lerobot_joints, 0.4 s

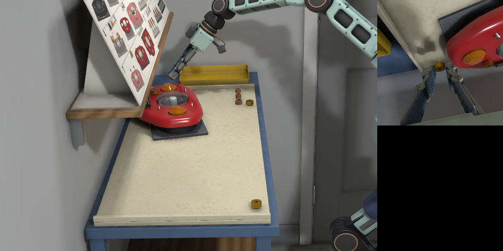R joints 47 53 24 55 11 45 -49, 731 -364 109, 64 7 -76, -11 99 0, 24. Torso joints 230. Base. Camera 524 1719 809, 7 -91 -40, -100 -6 -5
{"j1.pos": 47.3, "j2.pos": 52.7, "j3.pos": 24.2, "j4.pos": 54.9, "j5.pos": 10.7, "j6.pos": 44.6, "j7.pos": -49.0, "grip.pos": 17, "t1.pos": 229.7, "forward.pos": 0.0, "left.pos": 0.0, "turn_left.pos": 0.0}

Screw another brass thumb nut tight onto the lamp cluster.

{"j1.pos": 41.0, "j2.pos": 42.7, "j3.pos": 21.8, "j4.pos": 67.8, "j5.pos": 10.3, "j6.pos": 37.6, "j7.pos": -39.4, "grip.pos": 10, "t1.pos": 229.7, "forward.pos": -0.1, "left.pos": 0.1, "turn_left.pos": 0.0}
